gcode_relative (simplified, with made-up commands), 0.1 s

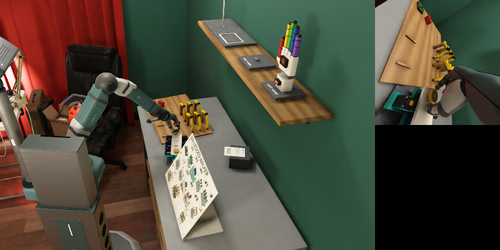R 480 -430 111, -11 -41 -91, 96 -27 0, 26, tips 15 19 125, 15 75 125, 6 44 74. Base. Camera -1068 -619 1258, 81 7 -58, 8 -100 0

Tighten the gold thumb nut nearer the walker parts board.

G91 G1 X0.0 Y0.0 Z0.0 A0.0 B0.0 C0.0 S24.2
M100 (thumb) -0.1 2.2 0.0
M100 (index) 0.0 -2.5 0.0
